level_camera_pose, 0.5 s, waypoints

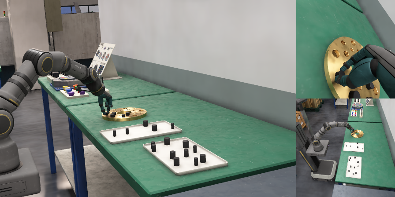R -216 411 1746, 1 100 1, 60 -2 80, 4, tips 13 26 105, 14 50 105, 5 37 56. Base. Camera 441, -1 20 98, 100 5 0
R446603687501600501560498580004t500500500i500500500m500500500 B500500500

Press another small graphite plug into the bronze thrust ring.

R446599686501600501560498580006t500498500i500501500
